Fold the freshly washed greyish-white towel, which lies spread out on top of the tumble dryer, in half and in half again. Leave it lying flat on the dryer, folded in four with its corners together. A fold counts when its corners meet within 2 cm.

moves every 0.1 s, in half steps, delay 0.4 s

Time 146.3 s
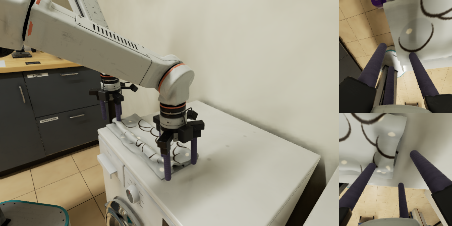C526 R512592355512599498598489515091e418495319 L451595423502600508564505423060e399452449

R514488509498500495503 L504492508497502501508
R515490510 L505492508499500502500e508512524
R515492512499502497503 L505492508499500504503
R515494512498502495500 L506494507497500503500
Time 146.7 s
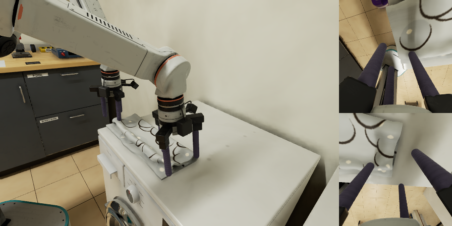C526 R513589356516599498598484514098e417492320 L452593424500600507563506423060e398453452

R514496509498500495500 L504496506497502503500
R511496506495500496500 L502498505
R507500505494502500500 L503500503499502502500
R507504505493502502500 L506502502
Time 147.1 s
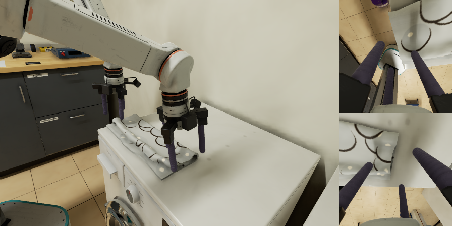C526 R517587359519598496597482514104e418495324 L453591426498600505563505422071e398454458

R507506505492502499503 L506502502499502502497
R507506503492502499500 L503502503
R506506502492502499504 L503504503497502501500
R501508503492502499500 L504504501497502503500
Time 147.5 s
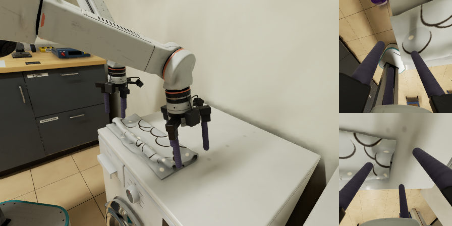C526 R520587361520598492597482514104e419501329 L455591427496600504561505421071e399456460

R499506504492502499492 L502504501499502502497
R496506500494502500500 L503504499
R494506500496500500485 L503504499500500500497
R494508500496500500500 L503504499500502500500
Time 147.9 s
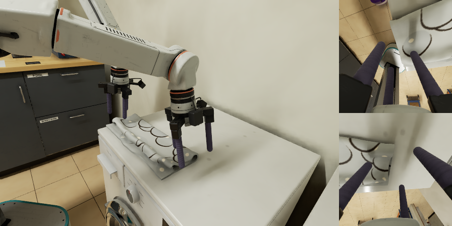C526 R522589362519597486598482514108e420508335 L456593428494600502560505420068e401458462

R493508502496500500492 L502506501
R490510503496502500500 L502506501
R489508500494502500492 L502504501501500498495
R488508498 L503504499501502498500
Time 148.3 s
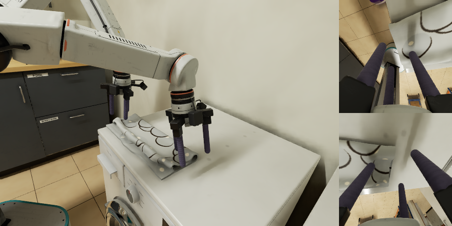C526 R522591363519596481598484514091e420513339 L457594428494600502559505420062e402459462

R490506498496500500493 L501506498
R492506499 L501506498
R489510500497502501492 L500506500501500498496
R491508497 L500506500
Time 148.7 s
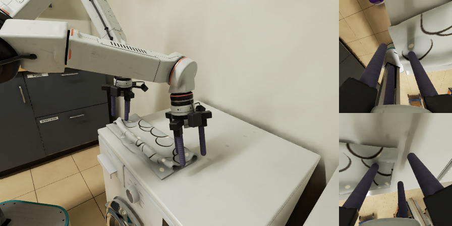C526 R521594364518596477598485513074e419516341 L458596429494600502559505419057e403460462

R490508498500500500494 L499506497
R490506498500500500500 L501508498503502499500
R488508498 L500508500
hold
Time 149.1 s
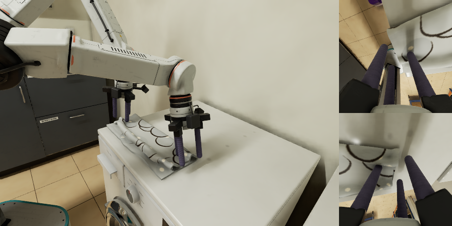C526 R521596364517595475598486513059e419521343 L459597429495600502558505419053e404461461

L498506499500500500503
R494504498499500502500 L500506500500500500503
L498506499502500501503
L498506499503500499503
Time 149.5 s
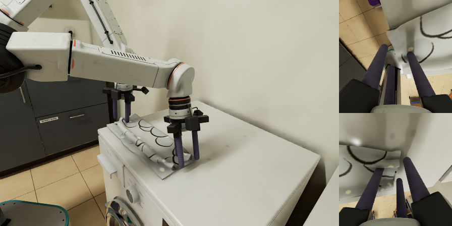C526 R520597365517595475598486512053e419521343 L459598429495600503558505418053e405461460

L498506499503498499495
hold
L498506499500500500500
hold
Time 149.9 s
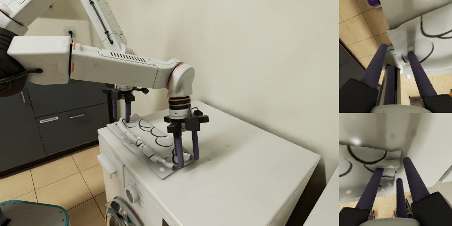C526 R520597365516595474598486512053e419524345 L459598429496600503557505418056e405461460

hold
hold
hold
R493490495500500500504
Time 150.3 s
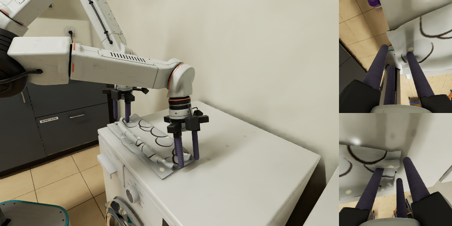C526 R520597365516595474598486512053e419525345 L459598429496600503558504419051e405461460

R495478496501498498506
R496474494503496499500
R496474494503494499515 L496506500502500501500
R495484492503494499500
R495490492504494501510
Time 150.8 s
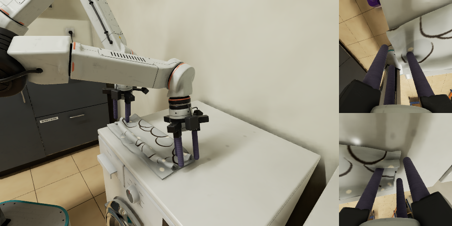C526 R520596365517595474598486513053e419520343 L459598429496600503558504419051e405461460

R495492490503494503500
R497492486503496503509 L498506499
R495494485505496504500
R493498489505494504504
